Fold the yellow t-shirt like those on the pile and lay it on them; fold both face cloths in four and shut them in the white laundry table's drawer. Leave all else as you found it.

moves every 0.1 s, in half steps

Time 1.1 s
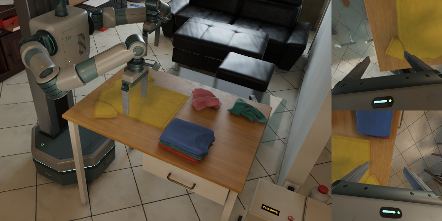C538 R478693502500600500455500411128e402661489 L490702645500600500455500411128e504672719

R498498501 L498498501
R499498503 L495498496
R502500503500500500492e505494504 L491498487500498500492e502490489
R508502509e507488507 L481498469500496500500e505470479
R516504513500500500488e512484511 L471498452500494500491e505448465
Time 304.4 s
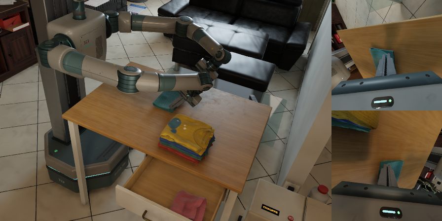C538 R521736558453582532427443537003e469672518 L546737608441580508573557463004e535673672

R499502498
L499500498
R497500499
hold
R497498499501500502500
L497498499501500502500
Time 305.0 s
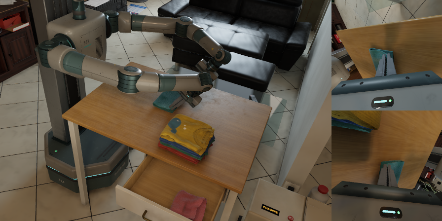C538 R521737558453582532427443537003e470672519 L546737608442581508573557463004e535673672

hold
hold
hold
R496498501500500500515 L498496501500500500505
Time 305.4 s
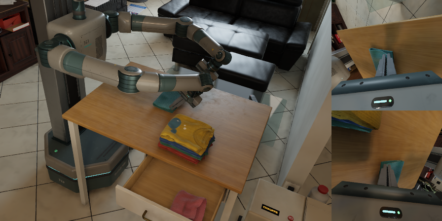C538 R521737558452582532427443537003e470673519 L546737608441580509573558463004e535673671

R497496502500500500510 L498494501500500500510e499494491
L498492501
hold
R496496501 L497494499
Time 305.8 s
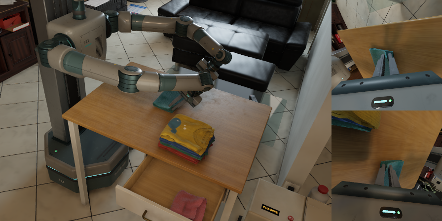C538 R521736558452582532427442537013e470672519 L546736608441580509573558463014e535672671

R497496499500500500507 L497496499500500500506
hold
R497494499 L497496499
R499490498498500497500 L502490499501500497500
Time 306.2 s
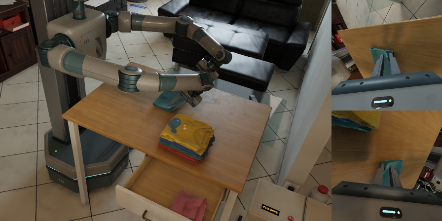C538 R521736558452582532427442537020e470672520 L546736608441580509573558463020e535672671

R504482495497500495500 L508482497499498496500
R512468489493498490500 L520470494498498494500
R521456485493498486500 L530460491499496491500
R523448487492496481500 L532454490499492488500
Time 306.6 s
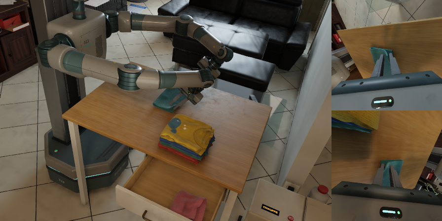C538 R523732557455584530425446538020e470669519 L549733608443582508575556464020e535670670

R516450489493494476500 L524454493503488486500
R505454494495490472500 L511456498504480485500
R494458499500484468496 L499456503506474484505
R485462503503480466500e455460439 L493458507507466483500
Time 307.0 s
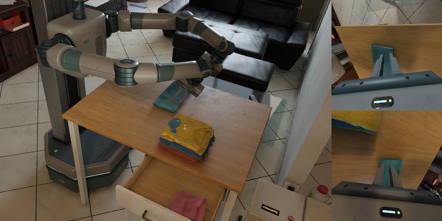C538 R525725556466591525416459536016e466661514 L552726607449586504582550472025e535664673

R477464506505478462500e449464430 L490458510510464483500
R473468507505478462500e444466429 L485462510512462482500
R468474507507478461500 L484464511512462482504
R468480507507476461500 L481472511512460482500
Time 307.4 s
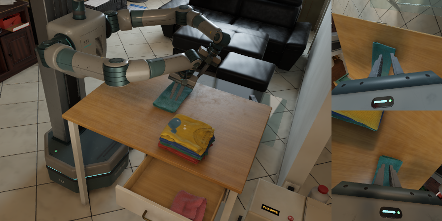C538 R522720557483596524406477524016e457655502 L551720608457590500590543492029e534658681

R471484508507476461495 L481476511510460483500
R474488508505474462500 L482484510510460483500
R478492508505474462500 L484490509509460484500e489472537
R477498506505472465500 L484494509508458487500
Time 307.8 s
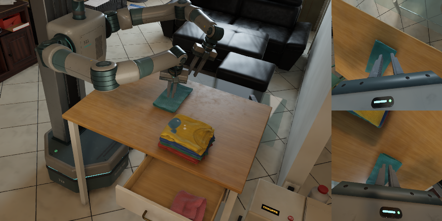C538 R518718558500597525401497510011e448654492 L548717610467594497593534515029e532653689

R479500505505470465500 L483498507506458491504
R481502504503470466500 L483498507504456492500
R482502505503468466503 L482500510504456492500
R482504505503468466500 L482500510504456492500
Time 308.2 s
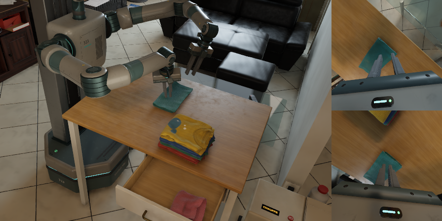C538 R515719559514595528402516494012e440656485 L546717611473596493588528538033e530650695

R482504505503468466496 L481502508504456492500
R482508505504468468500 L482506505504456492500
R483510504504470468500 L482508505504456492500
R483516504504470468500 L480512506504456492500
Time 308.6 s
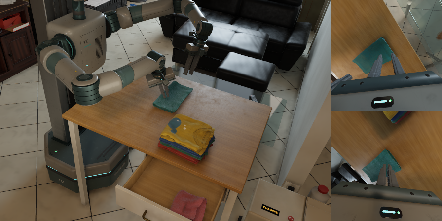C538 R513720559526591534409534477007e433661479 L543718613479597489578523559033e529648700

R483518504503470466500 L480516506504456492500e490486521
R483520504502470467500 L480518506504458492500e493490517
R486520505503470469500 L482520505504460492500e493490515
R488522504502474472500 L482520505503464493500
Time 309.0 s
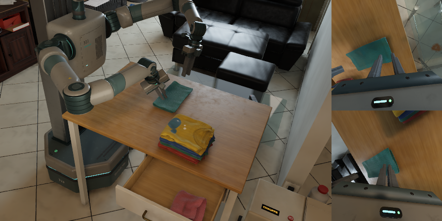C538 R510723560535585540421550464007e426668474 L541721614486598488562518576033e527647704

R489524505503476473500 L486522505503466493500
R491522504502480479500e473534485 L488518504502472496500
R492518503502482482494e476526487 L488516504502476496505
R496512501501488487500 L489512502502482496500
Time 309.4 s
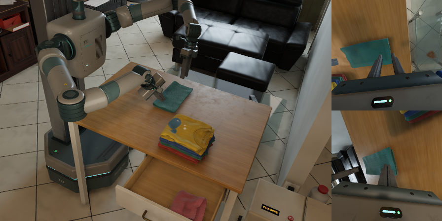C538 R509727561541579546433560456000e421674471 L539725614491599487549516586034e526646705

R496510501502492492500 L489508502
R496506501501496494500 L494504502502494499500
R496502501
L497500499500498500500
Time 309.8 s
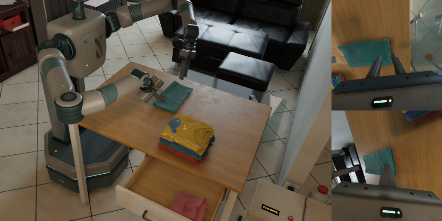C538 R509728561542577548438563454000e419675470 L538726614493599488545514588038e526646705

hold
hold
L498498501
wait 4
R499498503
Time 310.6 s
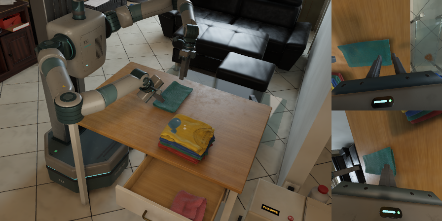C538 R509728561542577548438563454000e419675470 L538726614493599487544514589038e526646706

hold
hold
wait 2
R501504502 L499510498
R506510505 L499524496
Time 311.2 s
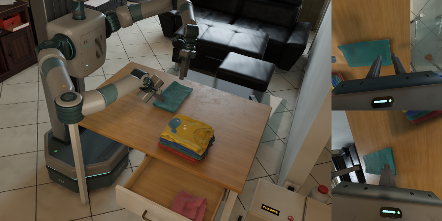C538 R509728561542577548438563454000e419675470 L538726614493599487544514589038e526646706

R508520509 L500540493
R511526512 L500548493
R509532513 L499554496
R509536513 L499554498
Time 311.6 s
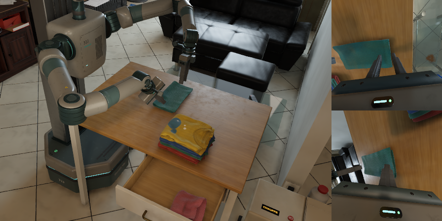C538 R511732562542577548438563454000e421678471 L538734613493599488544514589038e528650704

R505538511 L498550501
R503534508500500500500 L498542501500500500495e507520493
R499524506 L497528499e504510492
L496514498500500500496
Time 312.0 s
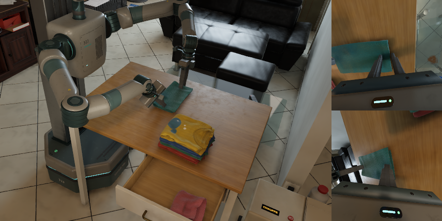C538 R512738564542577548438563454000e423681472 L538741613493599487544514588033e529653703

R498504501 L496504498
L498502497500500500494
L497502495
L495500496500500500495
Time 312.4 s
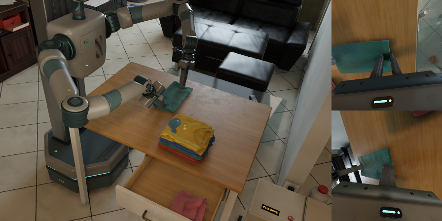C538 R512739564542577548438563454000e423682472 L538741613493599487544514588023e529653702

L495500496
L494502495500500500493
L494502495
L494502495500500500495
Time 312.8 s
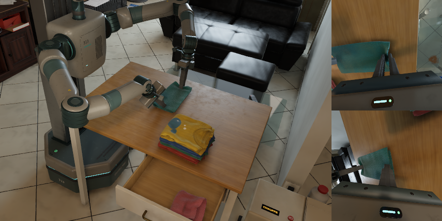C538 R512739564542577548438563454000e423682472 L537741612493599487544515588014e529653702

hold
L495504496502500499497
hold
L496504498
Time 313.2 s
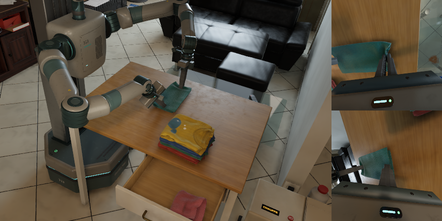C538 R512739564542577548438563454000e423682472 L537741611493599487544514589006e529652701

L498504497
hold
L498504497500500500490
hold
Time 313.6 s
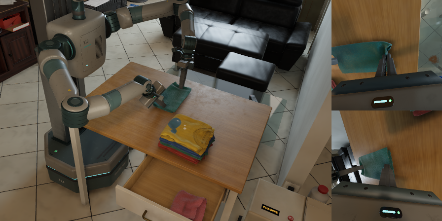C538 R512739564542577548438563454000e423682472 L537741611494599488544514589004e529652701

R498500501
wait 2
L497500499
L496494498
L495482496502500499500
L494470495503500498500
